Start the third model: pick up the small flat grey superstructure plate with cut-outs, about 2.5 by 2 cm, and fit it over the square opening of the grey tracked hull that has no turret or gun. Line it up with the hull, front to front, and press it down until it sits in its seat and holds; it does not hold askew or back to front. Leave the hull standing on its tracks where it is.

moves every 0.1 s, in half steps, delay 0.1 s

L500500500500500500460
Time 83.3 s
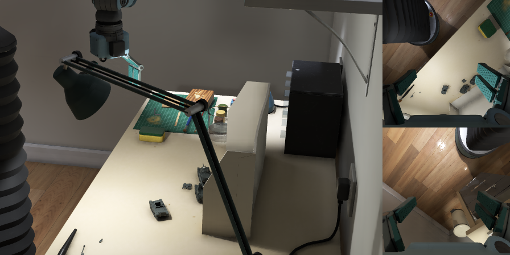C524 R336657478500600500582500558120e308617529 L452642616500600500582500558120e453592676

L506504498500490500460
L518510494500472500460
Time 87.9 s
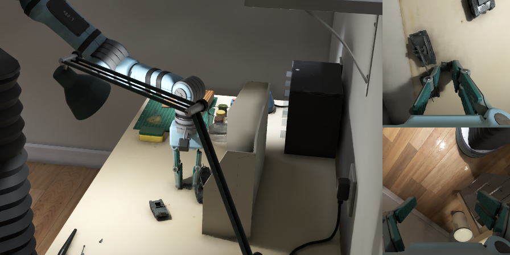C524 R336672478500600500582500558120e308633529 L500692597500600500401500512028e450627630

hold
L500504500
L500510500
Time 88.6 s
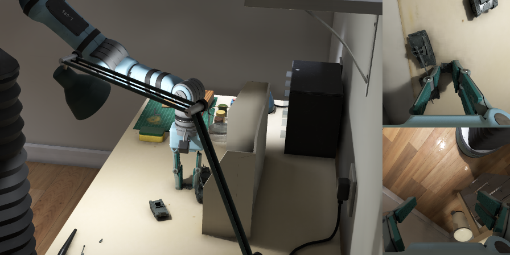C524 R336672478500600500582500558120e308633529 L500693597500600500401500513028e450627629

hold
hold
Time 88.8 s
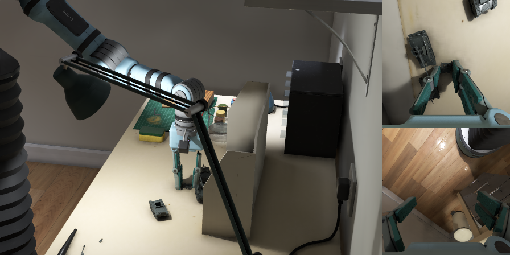C524 R336673478500600500582500558120e308633529 L500693597500600500401500513028e450627629

hold
hold
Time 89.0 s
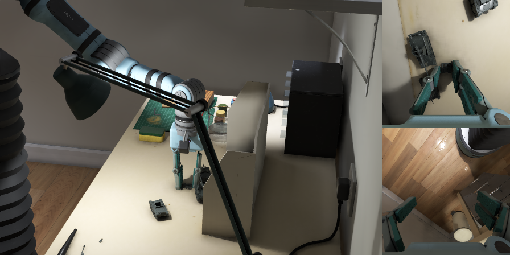C524 R336673478500600500582500558120e308633529 L500693597500600500401500512028e450627629

L500500496
L500498494
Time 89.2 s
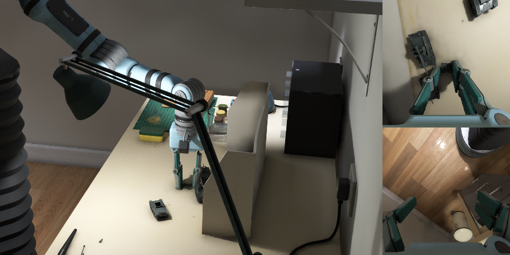C524 R336672478500600500582500558120e308633529 L500693597500600500401500512028e450627629

hold
L500500498
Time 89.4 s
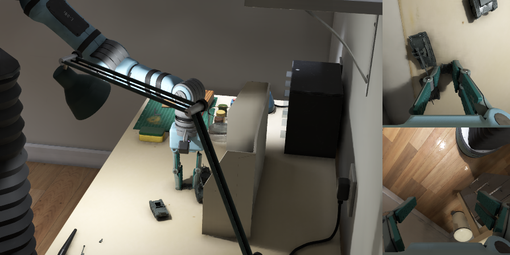C524 R336672478500600500582500558120e308633529 L500693596500600500401500512028e450627629

L500500498500500500487
hold
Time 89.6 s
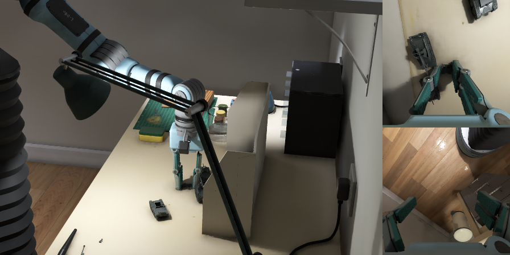C524 R336673478500600500582500558120e308633529 L500693596500600500401500512028e450627629

hold
hold
